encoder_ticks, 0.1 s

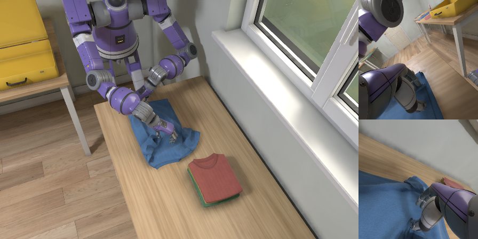R joints 76 1 -39 51 51 -66 -38, 611 39 833, -2 -3 -100, 45 89 -3, 40, tips 15 19 125, 21 74 126, 4 74 125, -13 75 121. L joints 52 30 -51 115 58 -73 -28, 364 -6 827, 0 0 -100, -7 100 0, 40, tips 15 -20 124, 21 -74 125, 4 -75 125, -13 -75 121. Torso joints 444. Base. Camera 1406 -272 2013, -57 27 -77, 39 92 3
2917,2061,1603,2629,2634,1295,1611,40,15,19,125,21,74,126,4,74,125,-13,75,121,2638,2391,1465,3351,2710,1223,1733,40,15,-20,124,21,-74,125,4,-75,125,-13,-75,121,444,0,0,2048

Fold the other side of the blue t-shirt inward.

2900,2065,1603,2670,2614,1302,1657,40,15,19,125,21,75,126,4,74,125,-13,75,121,2635,2415,1479,3363,2728,1224,1725,40,15,-19,124,21,-74,125,4,-75,125,-13,-75,121,444,0,0,2048
